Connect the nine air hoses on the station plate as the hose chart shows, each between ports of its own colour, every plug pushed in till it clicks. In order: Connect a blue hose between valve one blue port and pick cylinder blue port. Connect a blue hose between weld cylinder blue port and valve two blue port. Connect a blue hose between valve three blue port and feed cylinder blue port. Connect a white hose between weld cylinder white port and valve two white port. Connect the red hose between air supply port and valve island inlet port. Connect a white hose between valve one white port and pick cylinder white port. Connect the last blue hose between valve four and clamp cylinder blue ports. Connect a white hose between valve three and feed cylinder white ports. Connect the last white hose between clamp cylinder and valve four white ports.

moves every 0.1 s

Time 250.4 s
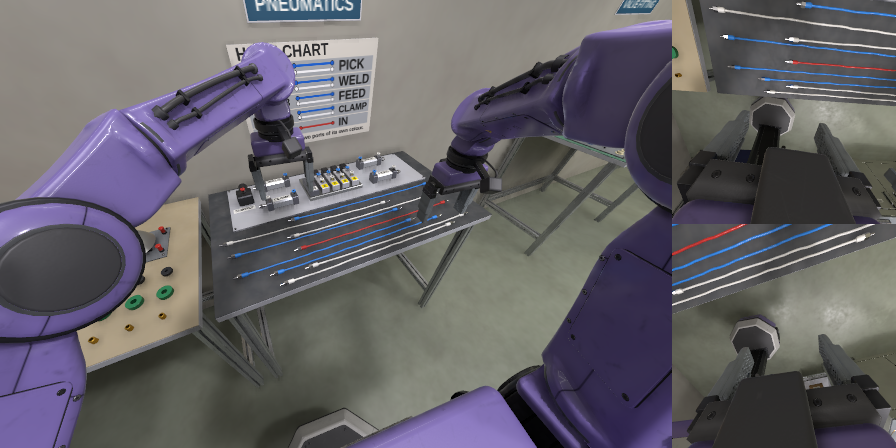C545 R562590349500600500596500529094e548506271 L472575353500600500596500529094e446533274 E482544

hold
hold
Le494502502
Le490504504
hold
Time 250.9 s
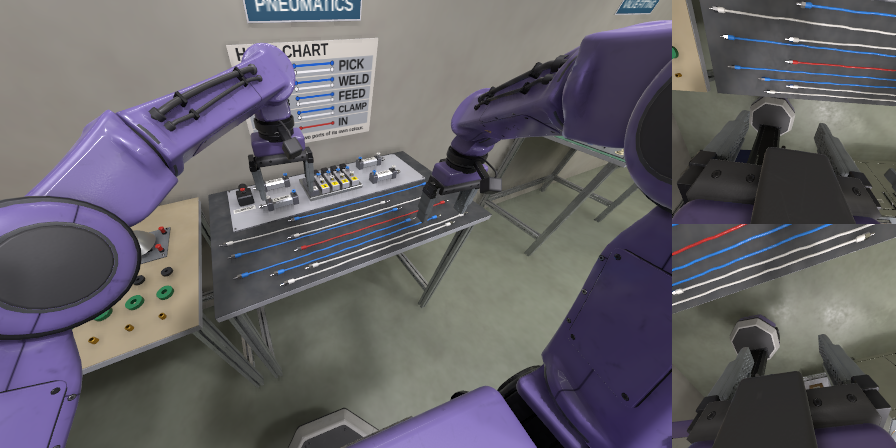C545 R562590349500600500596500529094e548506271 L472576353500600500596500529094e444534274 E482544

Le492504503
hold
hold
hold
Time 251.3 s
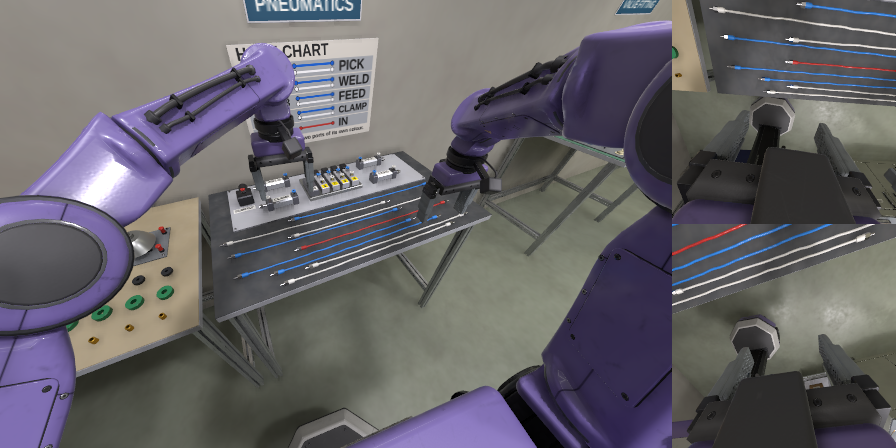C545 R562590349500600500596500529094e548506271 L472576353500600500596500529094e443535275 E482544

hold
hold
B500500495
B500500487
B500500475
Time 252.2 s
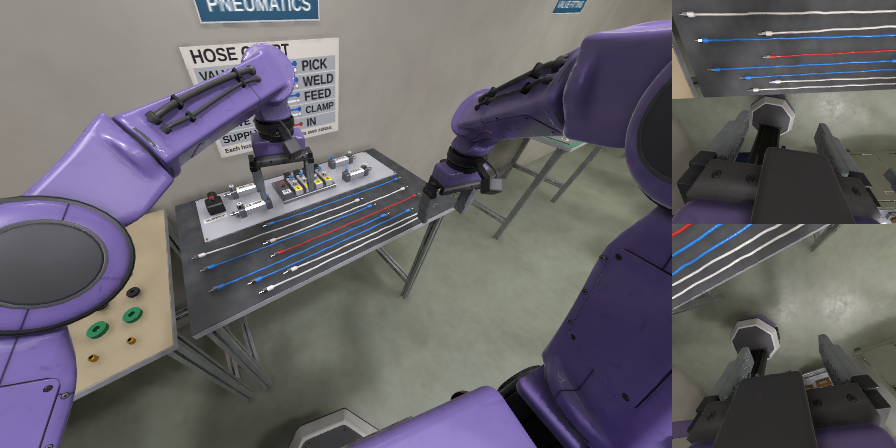C545 R562590348500600500596500529094e548506271 L472576353500600500596500529094e443535275 E482544

R501500499 B500500433
B500500428
L501499500 B500500424
B500500421
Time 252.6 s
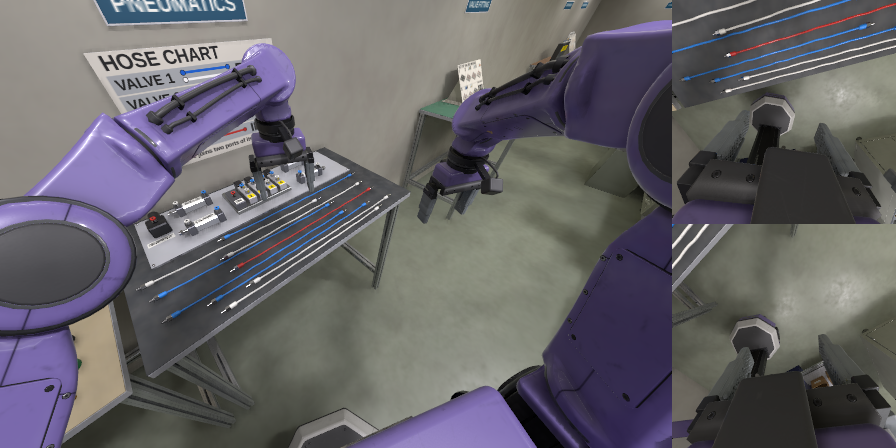C545 R562590348500600500596500529094e549506271 L472576353500600500596500529094e443535275 E482544

B500500419
B500500420
B500500422
B500500425
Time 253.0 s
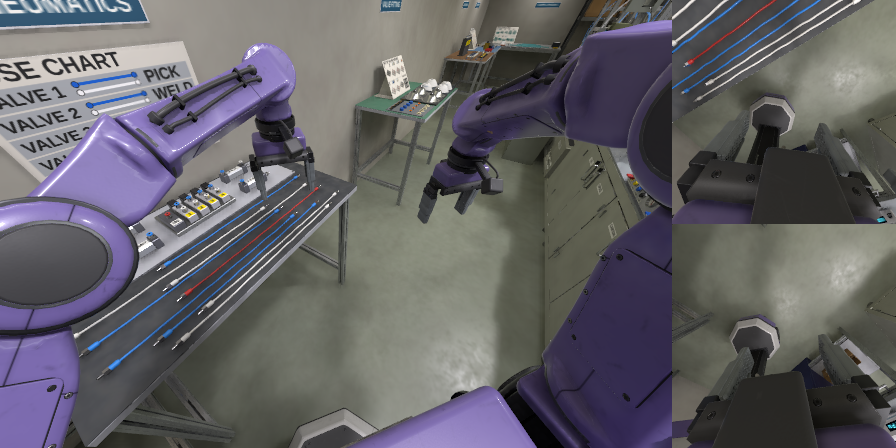C545 R562590348500600500596500529094e548506271 L472576353500600500596500529094e443535275 E482544

B500500430
B500500436
B500500443
L499500499 B500500450
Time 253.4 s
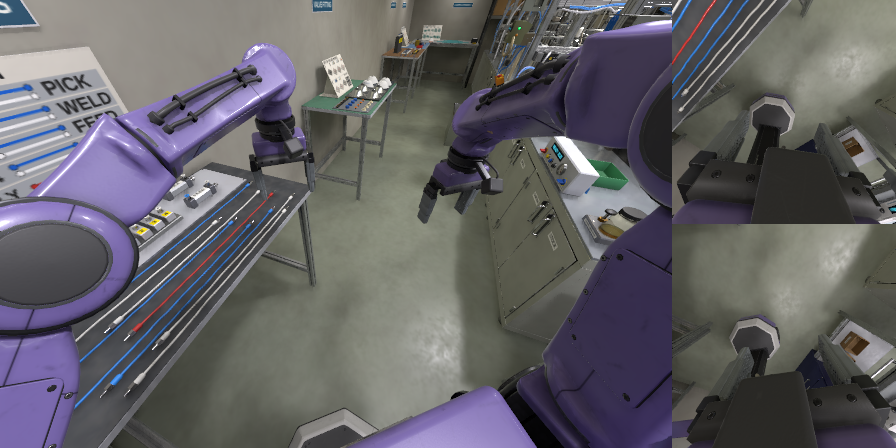C545 R562590348500600500596500529094e548506271 L472576353500600500596500529094e443535275 E482544

R499499500 B500500459
B500500469
L498500500 B500500480
R498500500 B500500491
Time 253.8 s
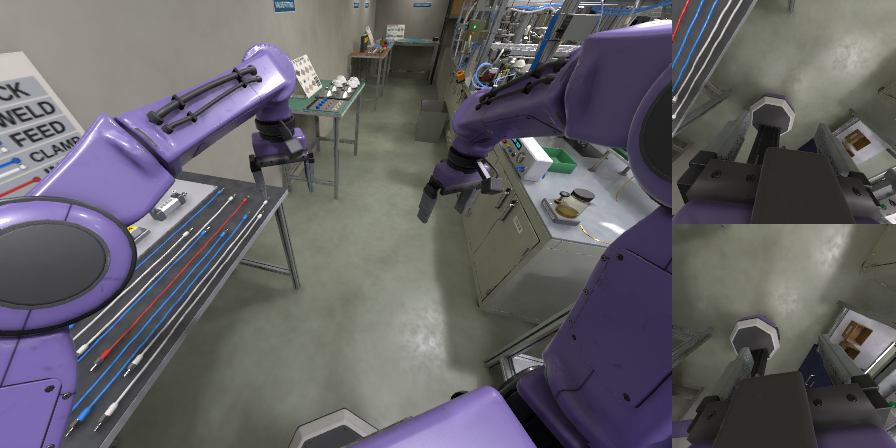C545 R562590348500600500596500529094e548506271 L472576353500600500596500529094e443535275 E482544

R497500501 L497500500 B503500498
B510500501
B520500501
R499501503 B529500500
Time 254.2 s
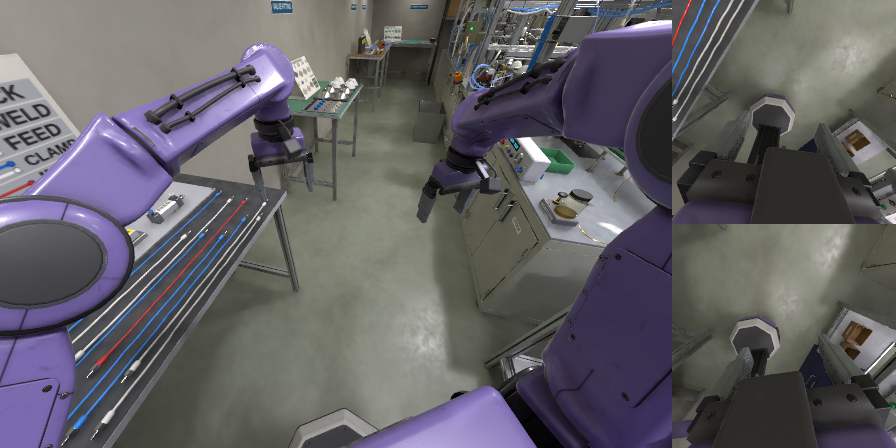C544 R561590349500600500596500529094e548506272 L472575353500600501596500529094e442535277 E482544

B538500500
B546500500
B553500500
B558500500
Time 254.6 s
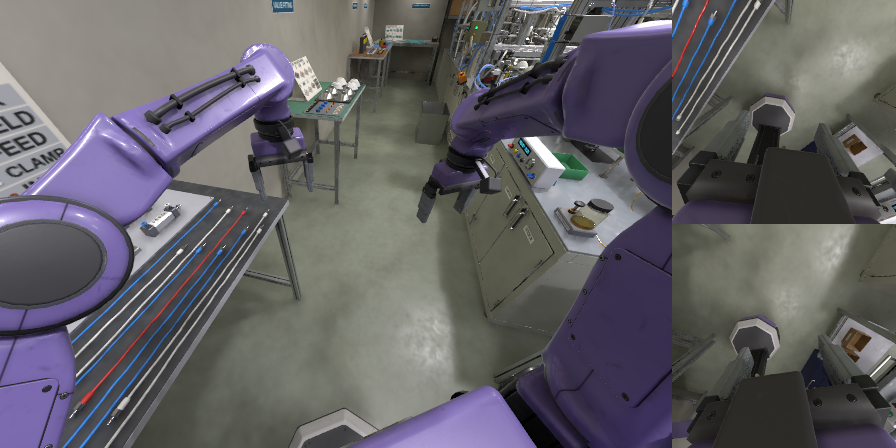C545 R561590349500600500596500529094e548506271 L472575353500600500596500529094e442535276 E482544

B563500500
B567500499
B569500499
B570500500
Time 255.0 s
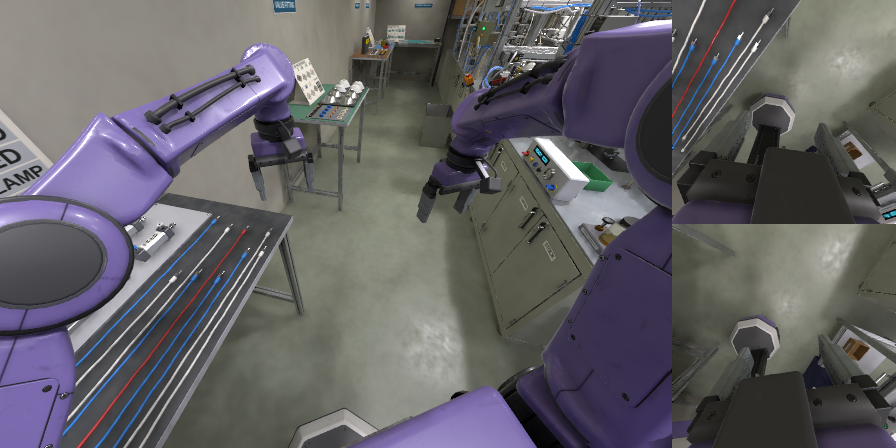C545 R562590349500600500596500529094e548506271 L472576353500600500596500529094e442535275 E482544

B569500500
B567500500
B564500500
B560500500
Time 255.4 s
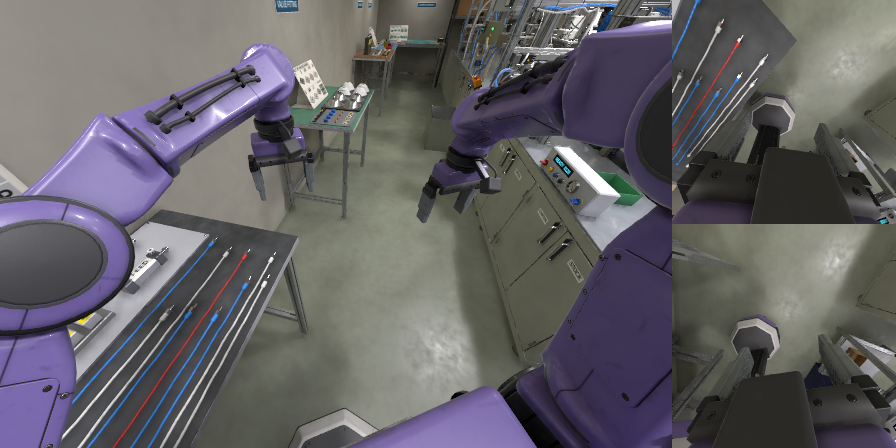C545 R562590349500600500596500529094e548506271 L472576353500600500596500529094e443535275 E482544

B554500499
B547500499
B540500500
B531500500
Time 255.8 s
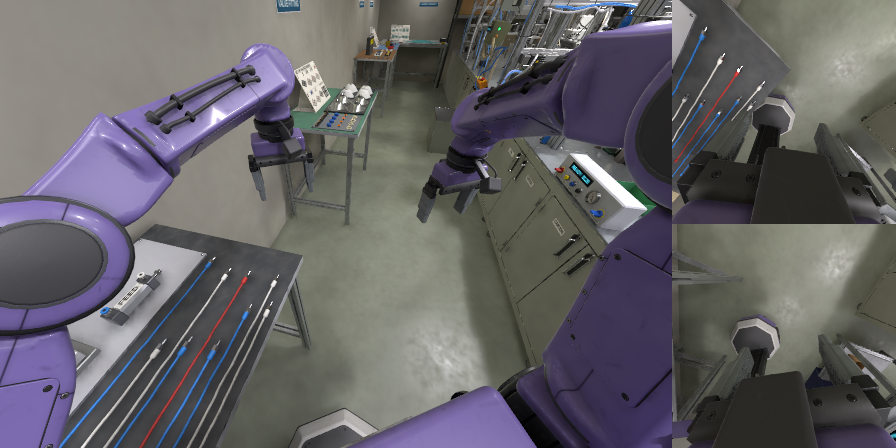C545 R562590348500600500596500529094e548506270 L472576353500600500596500529094e443535275 E482544

B522500500
B513500500
B505500501
L501498497 B500500507
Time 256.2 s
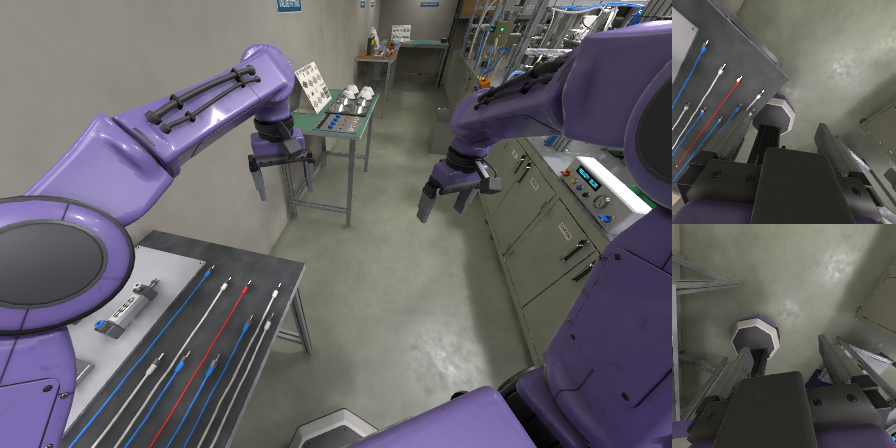C545 R562590348500600500596500529094e548506270 L472576353500600500596500529094e443535275 E482544

B499500517
B499500527
L497501501 B500500537
R497500501 L497501501 B500500545
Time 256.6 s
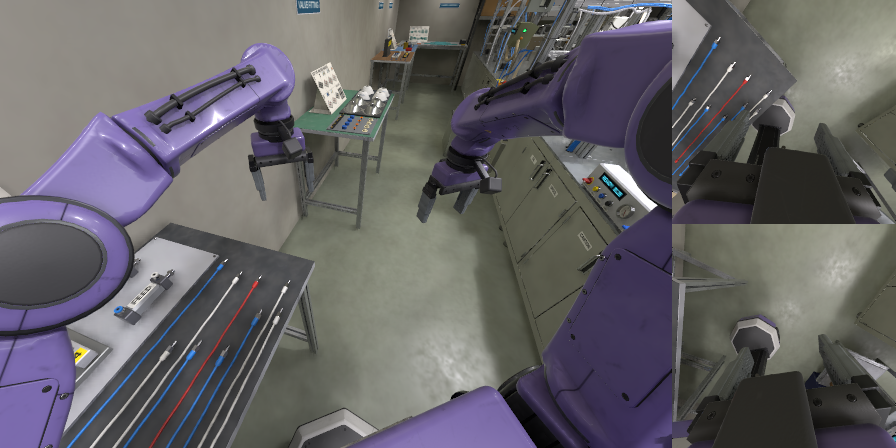C545 R561590349500600500596500529094e548506271 L472575353500600500596500529094e442535275 E482544

B500500553
B500500560
R499499499 L499499498 B500500567
B500500572
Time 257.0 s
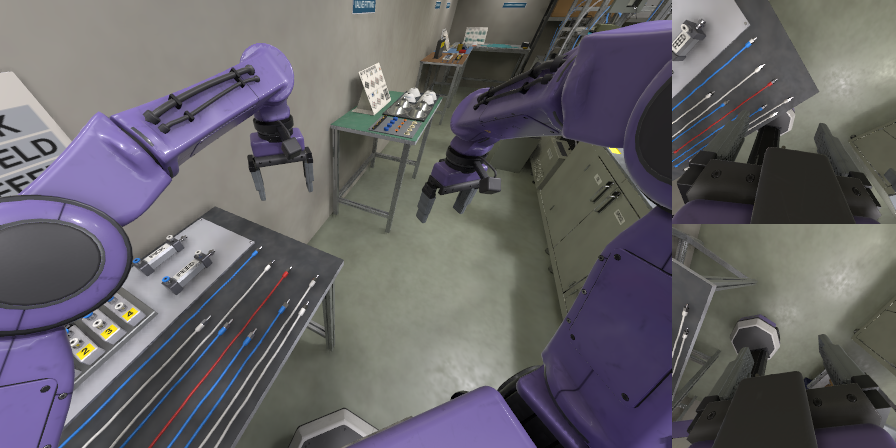C545 R561590349500600500596500529094e548506271 L471576353500600500596500529094e442534275 E482544

B500500576
R499500500 B500500579
B500500581
B500500581
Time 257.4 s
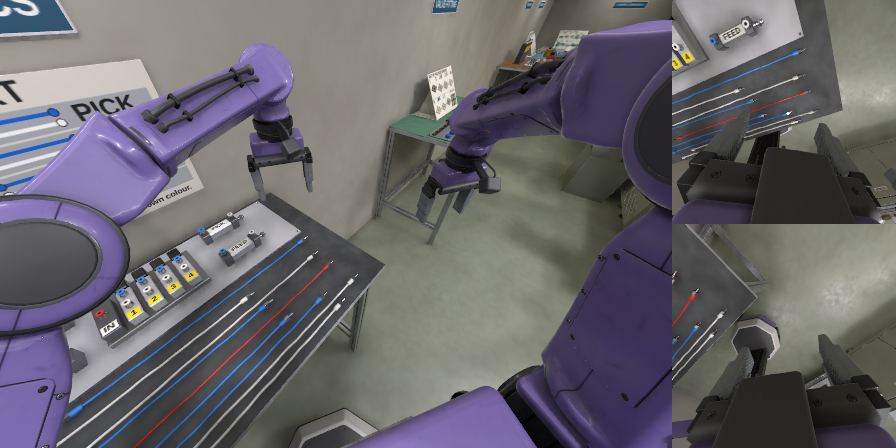C545 R561590349500600500596500529094e548506271 L471576353500600500596500529094e442534275 E482544

B500500580
B500500579
R500500500 B500500576
B500500571
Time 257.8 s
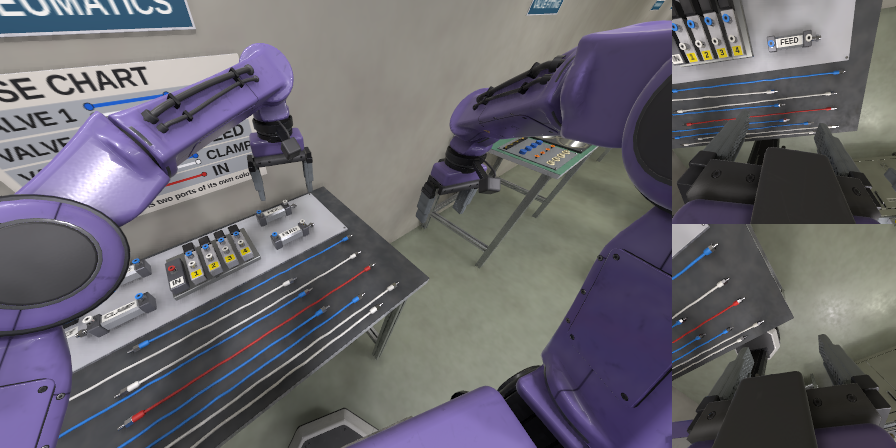C545 R561590349500600500596500529094e548506271 L471576353500600500596500529094e442534275 E482544

B500500566
B500500560
B500500552
R501500499 B500500544
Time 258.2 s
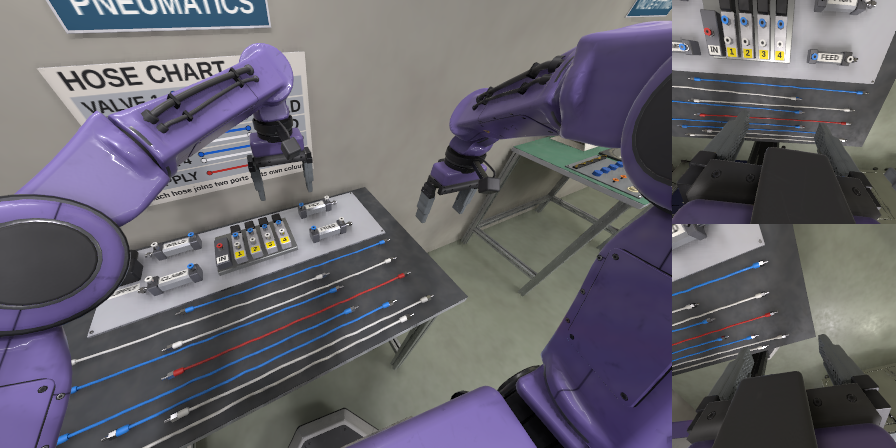C545 R561590349500600500596500529094e548506271 L471576353500600500596500529094e442534275 E482544

B500500535
R502500499 B500500526
L502500500 B500500516
R502500499
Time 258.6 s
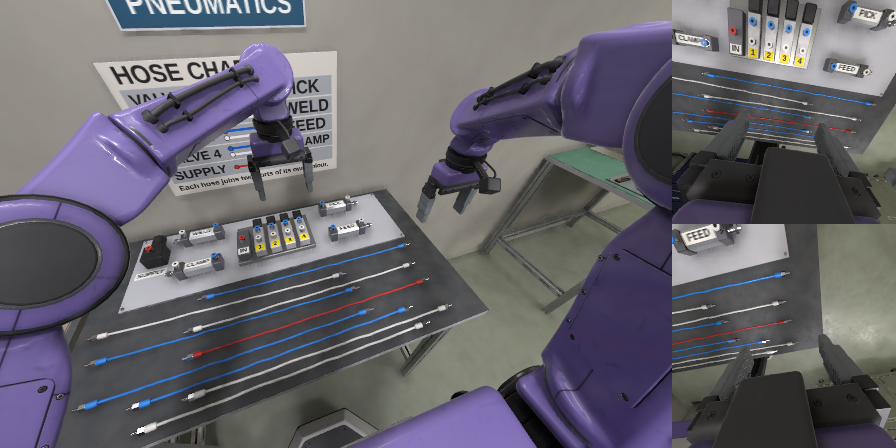C545 R561590349500600500596500529094e548506271 L471576353500600500596500529094e442534275 E482544

hold
hold
hold
hold
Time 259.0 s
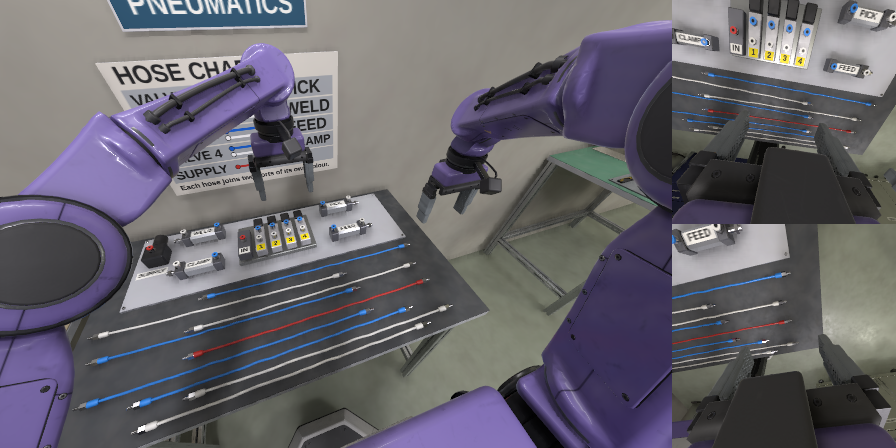C545 R561590348500600500596500529094e548506271 L472576353500600500596500529094e442534275 E482544

hold
R500498500 L500498500
R500492500e500493500 L500492500e500492500
R500484500e500484500 L500484500e500484500
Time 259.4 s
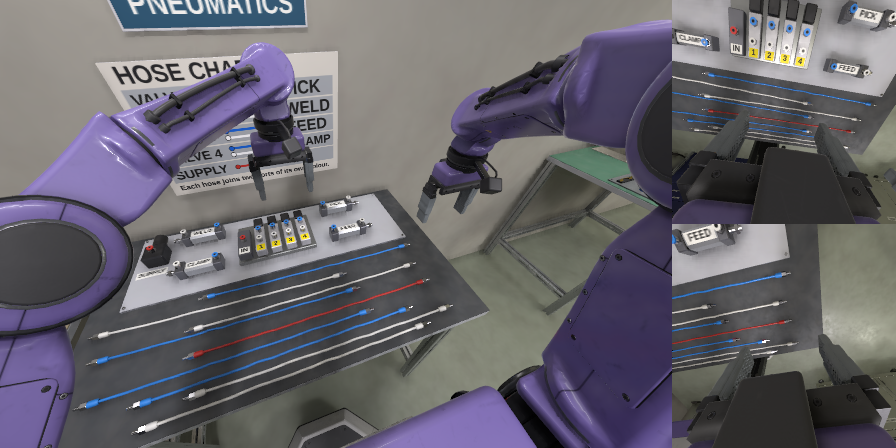C545 R562590348500600500596500529094e548506271 L472575353500600500596500529094e443535275 E482544

R500475500e500476499 L500475500e500476500
R500468499e500472498 L500468499e502474500
R500466499e500472498 L500466499e502473501
R500469500e500472499 L500469500e501473500
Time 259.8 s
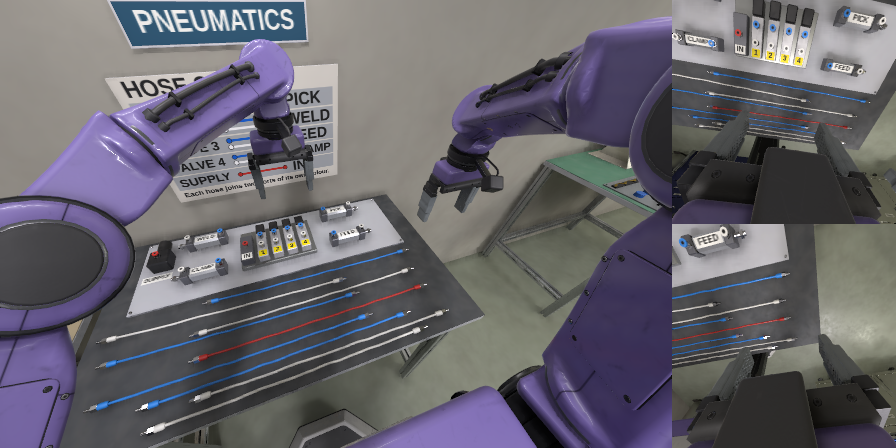C545 R562589348500600500596500529094e548505270 L472574353500600500596500529094e443535275 E482544

R500472500e500472500 L500472500e500472500
R500472500e500472500 L500473500e500472500
R500473500e500472500 L500473500e500472500
R500474500e500472501 L500474500e499472500
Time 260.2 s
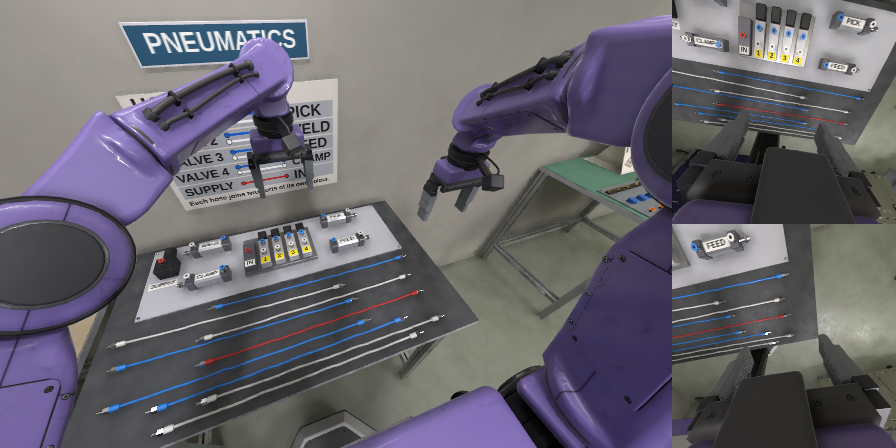C545 R562588348500600500596500529094e548505270 L472574353500600500596500529094e443535275 E482544

R500479500e500473503 L500479500e497472500
R500487500 L500487500e498480500
hold
hold
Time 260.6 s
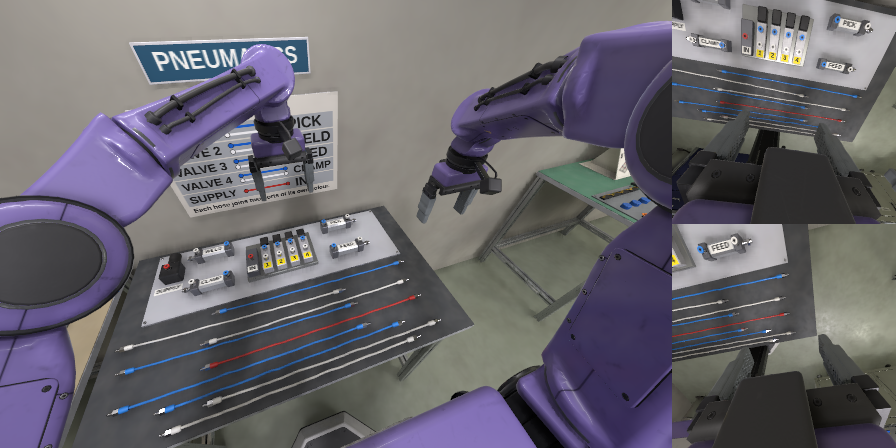C545 R562590349500600500596500529094e548506271 L472576353500600500596500529094e442535275 E482544

hold
hold
hold
L500499499 E507504
E528516
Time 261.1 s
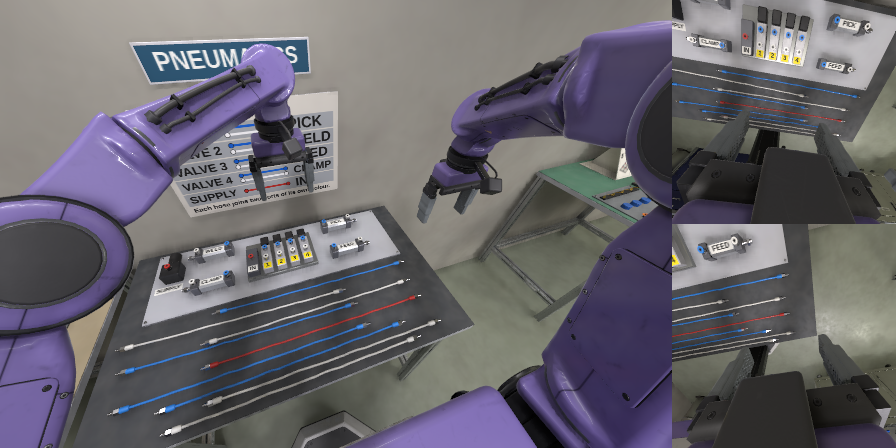C545 R562590348500600500596500529094e548506271 L472576353500600500596500529094e442535275 E483544

E553531
E568539
E561535
hold
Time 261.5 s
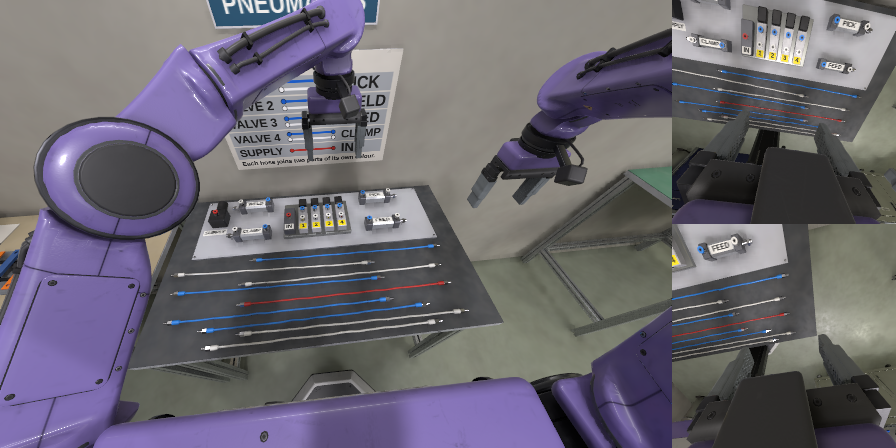C553 R589587332500600500600500505094e557503260 L502573357500600500600500505094e455531289 E497552

hold
hold
hold
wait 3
R499501499
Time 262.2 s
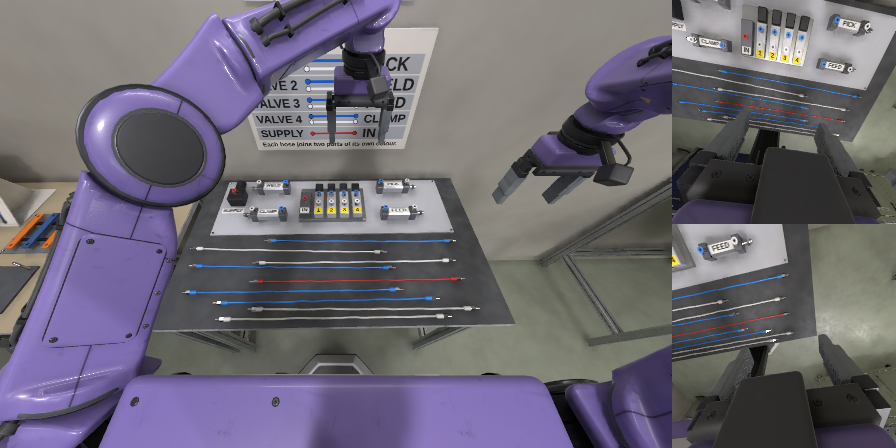C555 R595587327500600500600500499094e559502256 L510572357500600500600500499094e459531292 E500554

R498505498497497499500
R497514496492492498500e506503510
R495526494486485497500e512507518
R494537491480478495500e518511527
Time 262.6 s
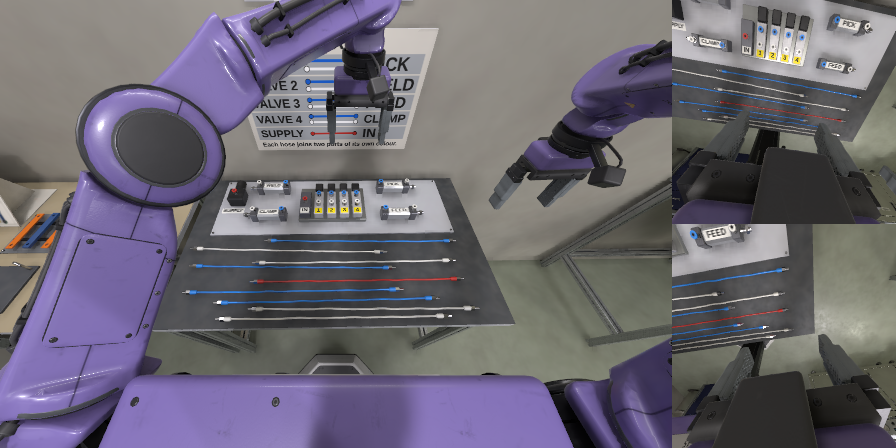C555 R594590325502600493600499506094e560503259 L510572358500600500600500499094e459531292 E500554

R494546490475471494500e523516535
R495552489471465493500e527521541
R497555492470459492500e532528546
R499556498471454492500e535536548
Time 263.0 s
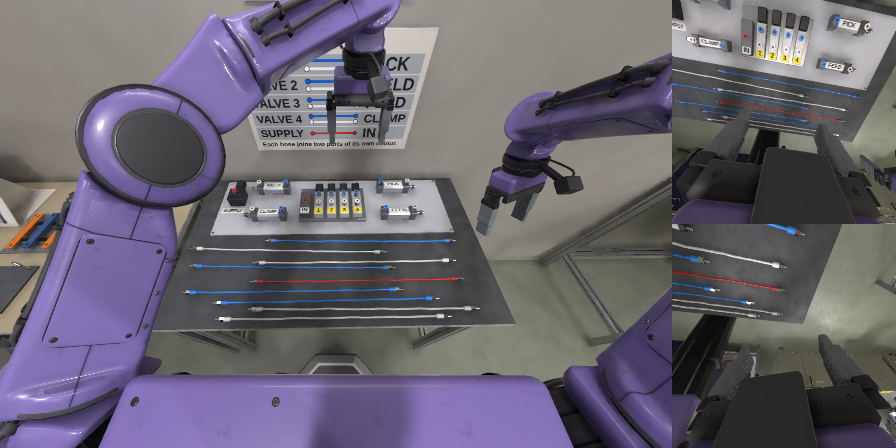C555 R592606321517593466591499542094e568509271 L510572357500600500600500499094e459531292 E500554

R500555507474451492500e537543547
R501554516478451493500e539549544
R501552526484452494500e540554539
R502549535490455495500e540557533
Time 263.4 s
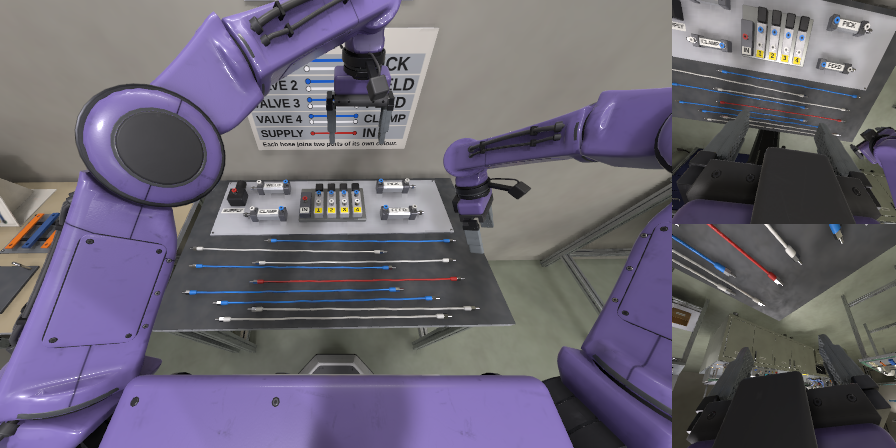C555 R593622324542580458561509578094e581524286 L510572357500600500600500499094e459531292 E500554

R503544541496459495500e539558525
R505538544501464495500e537557518
R507531544505470495500e535554511
R510523541508476494500e531548505
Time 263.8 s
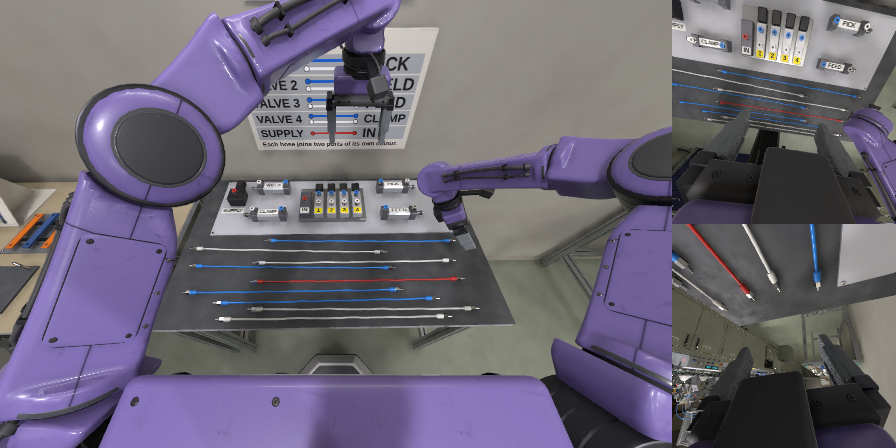C555 R594637338563575479518512598094e593543294 L510572357500600500600500499094e459531292 E500554

R513516536509482494500e528542500
R515511530509487494500e523536498
R514506523508491495500e518526496
R511503515e512518497
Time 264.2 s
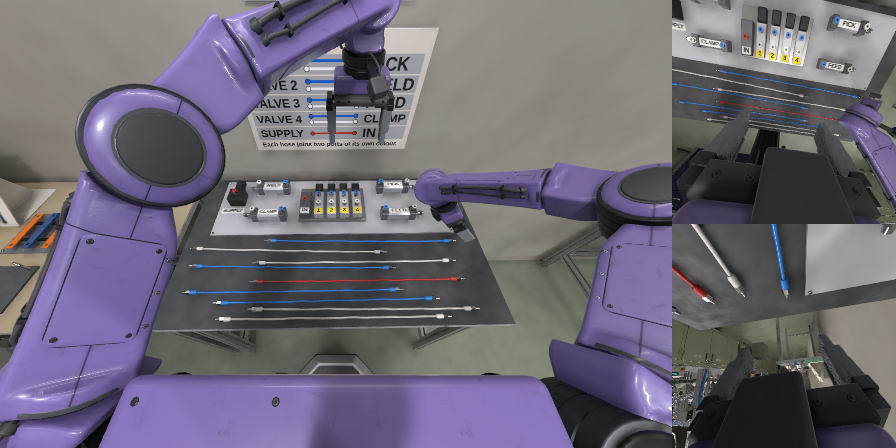C555 R599642349570572497501503600094e600555294 L510572357500600500600500499094e459531292 E500554

R506501508504497498500
hold
hold
hold
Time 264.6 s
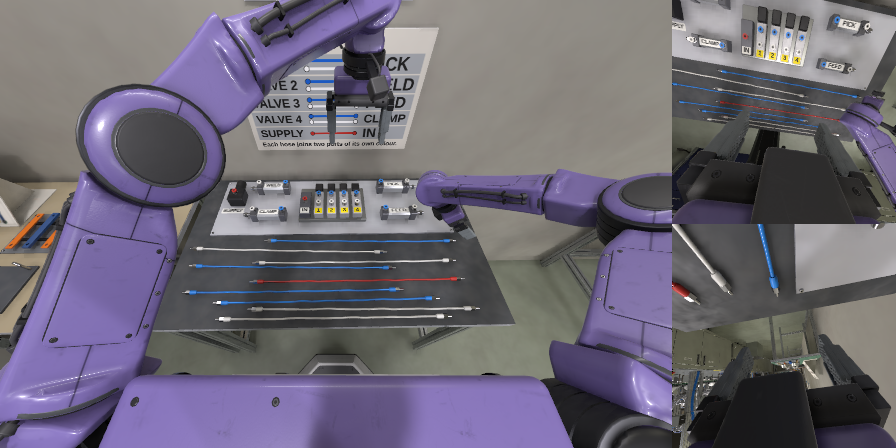C555 R601642351571571501499499600094e602557293 L510572357500600500600500499094e459531292 E500554

hold
R500501500500500500460 L494507499498503500460
R500503500499500500460 L487515499495507500460
R500505500499500500460 L476527498492513501460
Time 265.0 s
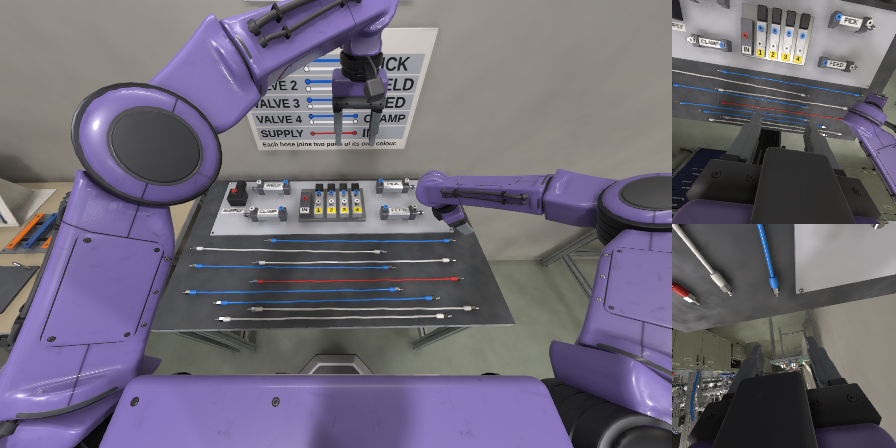C555 R600642351571571501499499600054e602557293 L509574357500600498600500496054e457531293 E500554

R499506500499500500478 L468535497489517501478
R499507500 L462540496488519502500
R499507500 L460542495487520503500
R500508499 L459542494487521504500
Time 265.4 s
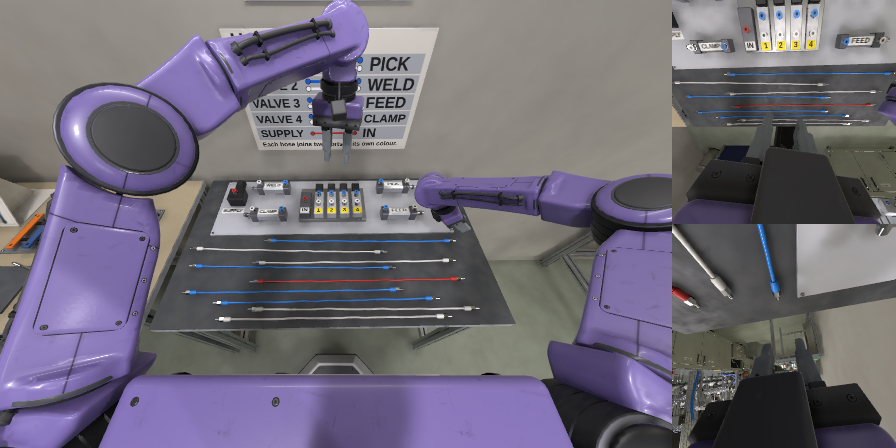C555 R601644351571571501499500600032e601558294 L498586356497599486597500477032e450533296 E500554

R500508499 L459541493487521504500
R500508499 L459541494487521505500e481520513
R500507500 L459540495487521506500
R500507500 L459539496488521507500
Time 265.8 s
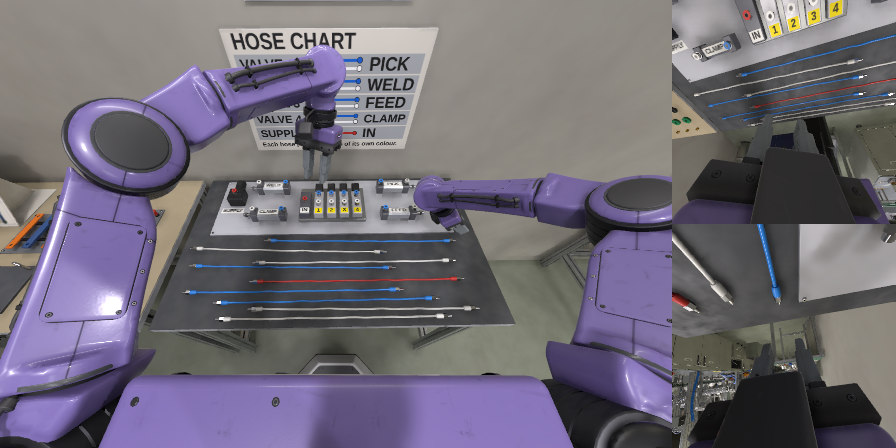C555 R601647351571571501499500600032e601560295 L485599355487596474589500454032e443539301 E500554

R500508500 L459538496489521508500
R500508500 L460538496489521508500
R500508500 L461537496489521509500
R500507500 L462537496490521509500
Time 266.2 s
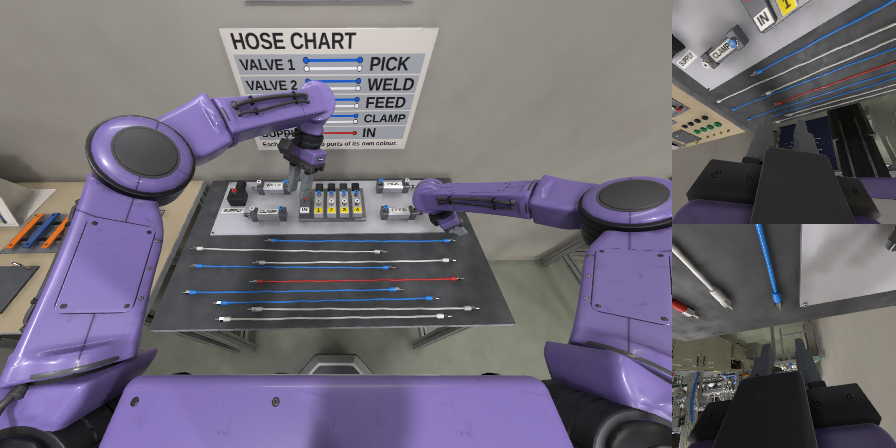C555 R601649351571571501499500600032e600561295 L472612353472590467576500435032e441545304 E500554

R500507500 L462537497491521510500e492521508
R500508500 L463537498492521510500
R500508500 L465536498492521511500
R500508500 L467536499492522512500
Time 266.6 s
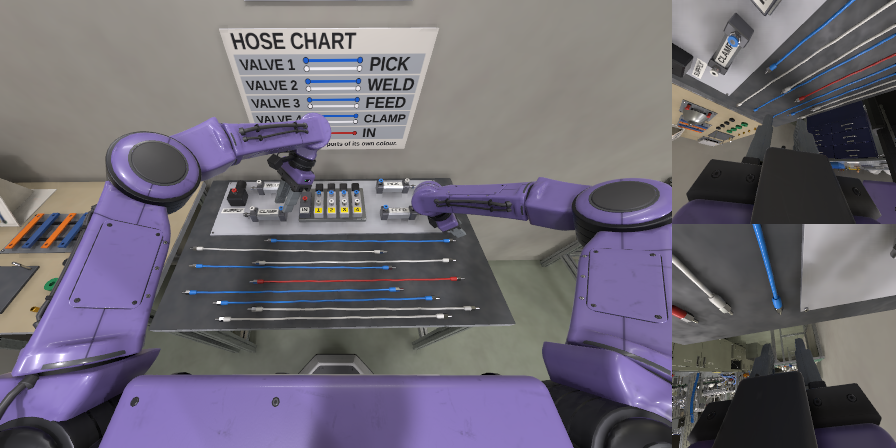C555 R601652351571571500499501600032e599562296 L460624353454583467558500419032e438552306 E500554

R500507500 L469535499493522512500
R500508500 L471536499495522511500
R500508500e500507501 L472537499496522509500e489519504
R499508499 L475539499498523507500e484519503
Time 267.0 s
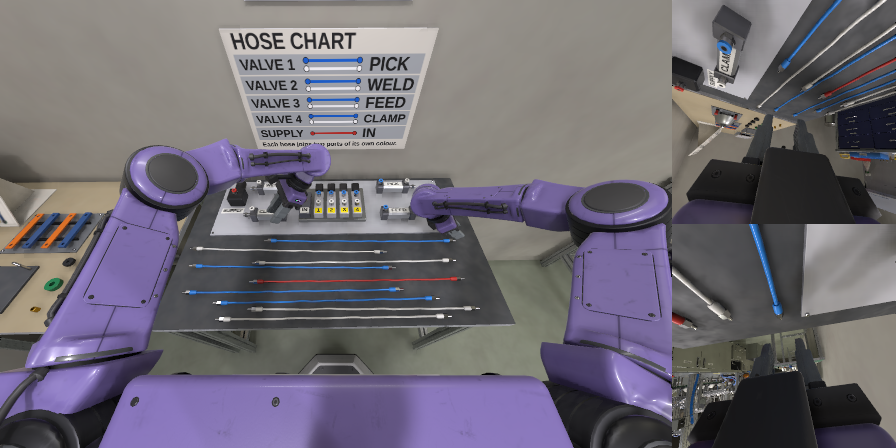C555 R601655351571571501499500600032e599564297 L450636352437574475537500407032e437558308 E500554

R499509499 L477541499499524504500
R500509500 L481543499500525502500
R500509500 L485544500500524501500
R500508500 L489541500500519500500
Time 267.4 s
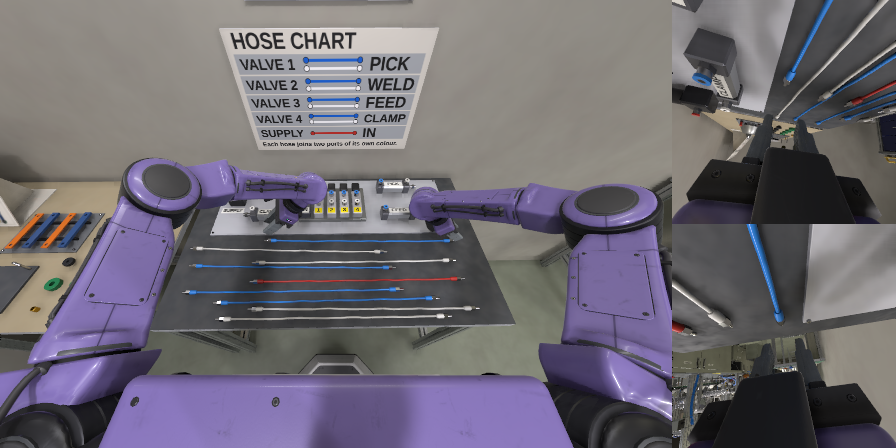C555 R601657351571571501499500600032e598566297 L443649352430571492511500401032e431564308 E500554

R500507500 L493536500500514500500e492520501
R500505500 L496524500
hold
hold
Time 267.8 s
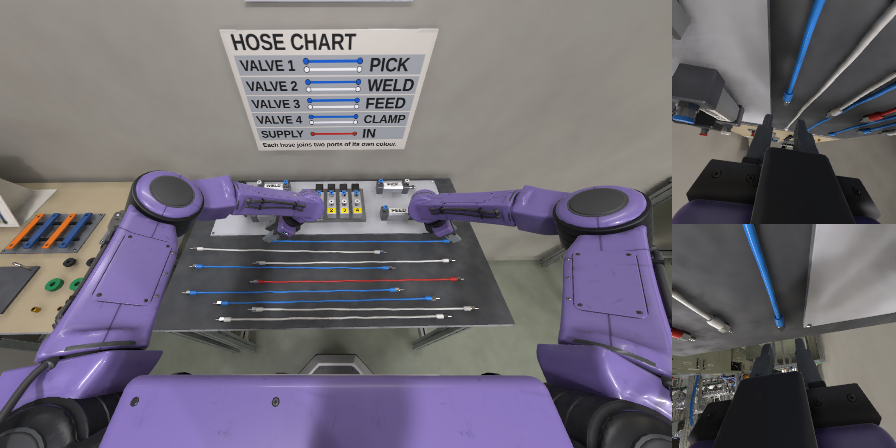C555 R601660351571571501499500600032e598567298 L441659352429570500499499400032e429569308 E500554

L500501499
hold
hold
R500506500501501500500 L499506499500499500494
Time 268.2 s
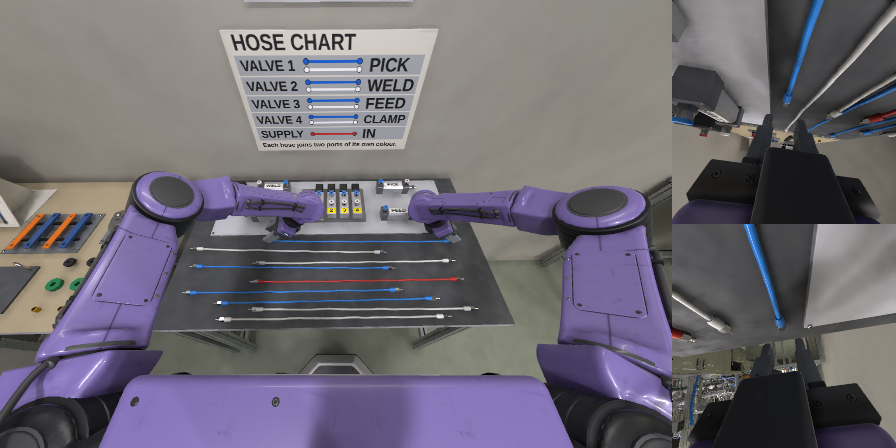C555 R601660351571571501499500600032e598567298 L441660352429571501499500400032e429570309 E500554

R501513499501502500500 L499512499
R501519499501503500500 L499519498500498500500
R501521500e495516504 L499520499
R500519500 L499518499
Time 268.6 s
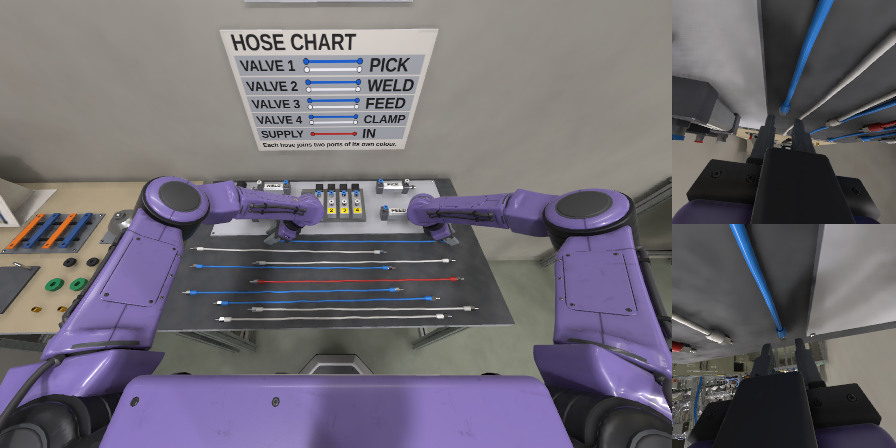C555 R601665351571571499501500600032e596570299 L441664352429571500500500400026e431573309 E500554

R500514500 L500514499
R500509500 L500509499
R500505500 L500506499
hold
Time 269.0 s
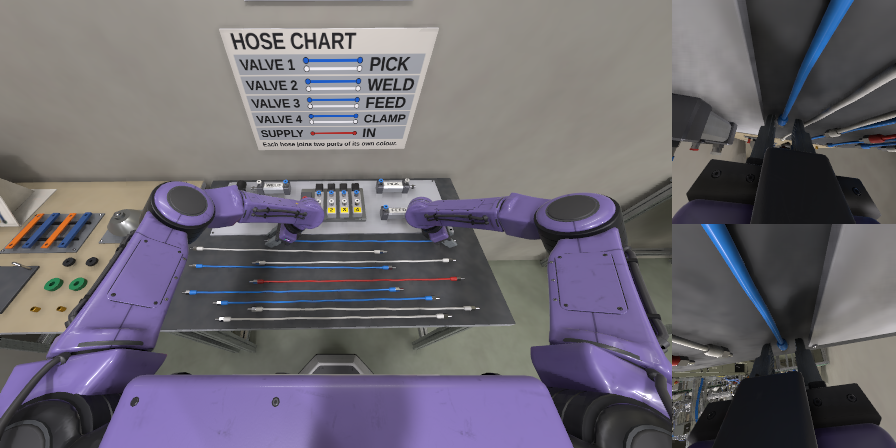C555 R601668351571571499502499600032e595573299 L441667352429571499501500400026e431575309 E500554

hold
hold
R499503500500500500468 L500501500500500500474
hold
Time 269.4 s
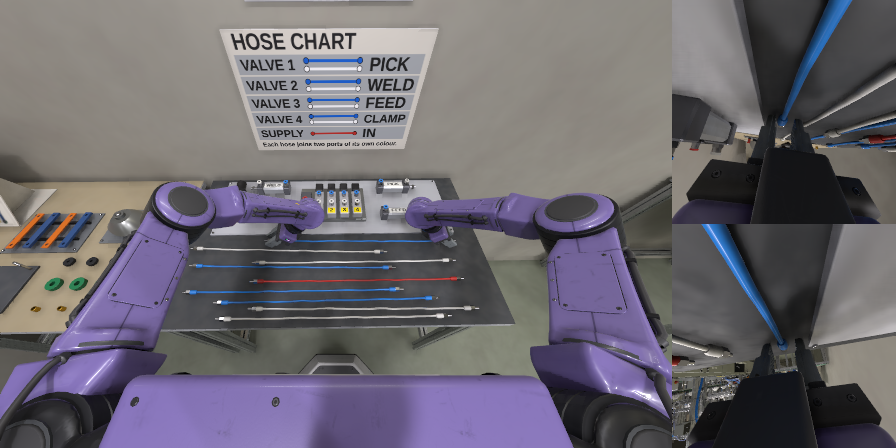C555 R601668351571570499502500600026e595573300 L441668352429571500500500400014e432575309 E500554

hold
hold
hold
hold
hold
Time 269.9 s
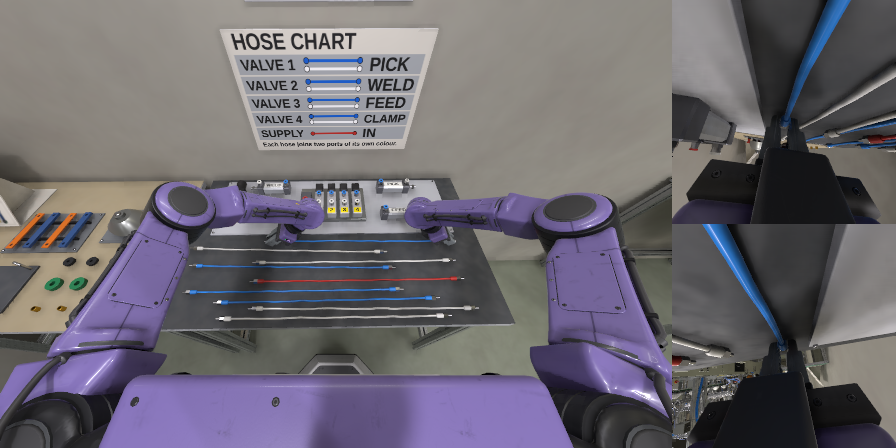C555 R601668352571570499502499600013e595573300 L441668352429571500501500400013e432575309 E500554

R500492500500501503500 L501490501500499497500
R499479501500502506500 L501478501500499494500
R498460502500503511500e524474485 L500459501500497489500e470467495
R496446502501505516500e529469479 L499446500500495485500e459460490
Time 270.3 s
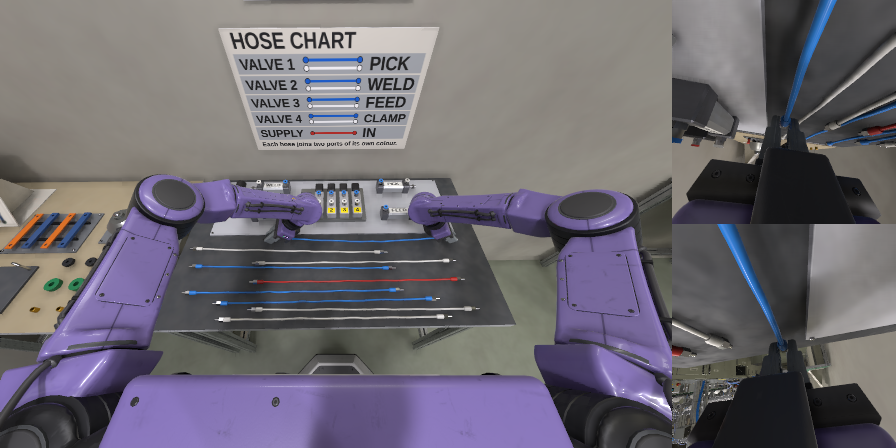C555 R600663351567574498503499600013e598569297 L441662351433574499502500400013e427570308 E500554

R493442504501507520500e530471476 L498441500501494481500e453460485
R491444507502509522500e525475478 L498444502501493478500e452465481
R488453512502510523500e518483483 L499453505502492477500e457474481
R485461517502510523500e511489488 L501461509502491477500e461483481
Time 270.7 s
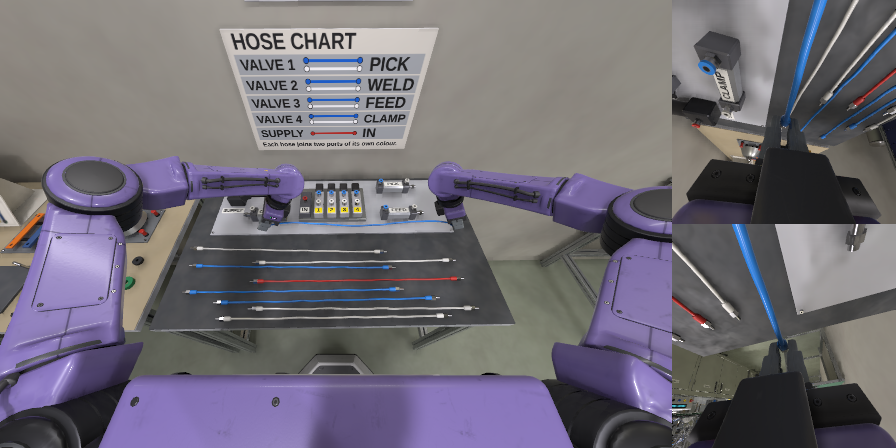C555 R598645354548587495512499599013e607560290 L440644353452588496509500400013e412558304 E500554

R481470521503511523500 L504469512503491477500e468492484
R477476524504511523500 L507475515503490477500
R473483528505512523500 L511481518504490477500
R470488531506511522500 L515485521505490477500
